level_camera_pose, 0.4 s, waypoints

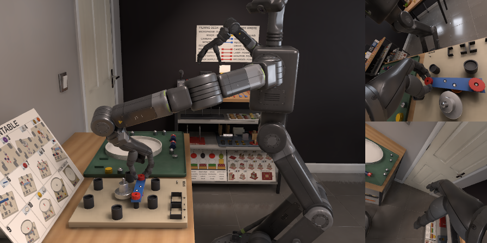R 149 170 1711, 0 100 0, -97 0 24, 96, tips 15 -12 123, 21 106 124, 4 106 125, -13 107 122, -28 104 102. L -131 453 922, 0 100 1, -85 1 -52, 17, tips 14 -30 124, 23 -62 125, 5 -61 125, -10 -43 56, -22 -42 50. Base. Camera 524, 0 28 96, 100 -1 0
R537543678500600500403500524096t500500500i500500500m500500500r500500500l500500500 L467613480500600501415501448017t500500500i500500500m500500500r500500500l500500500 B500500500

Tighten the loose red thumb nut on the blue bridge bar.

L467613481500600500404500470003t501475491i498512496m500511495
